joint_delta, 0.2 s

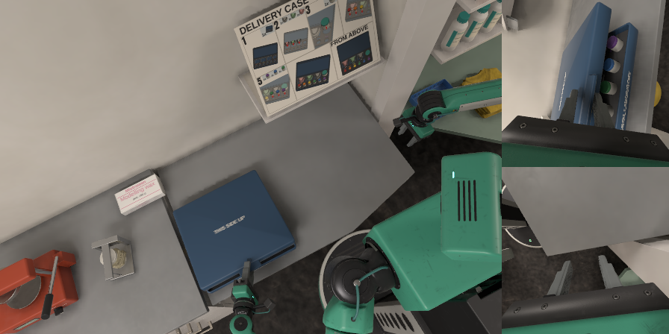R joints 76 63 -95 130 -103 73 -23, 417 -240 106, 0 14 -99, 100 0 0, 45. L joints 102 147 -129 126 133 -38 16, 255 484 127, 79 -42 -44, -49 0 -87, 26. Torso joints 730. Base. Camera 55 383 1365, 39 -5 -92, -43 -89 -14

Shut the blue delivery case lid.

L502498490493509500481499 B500500500
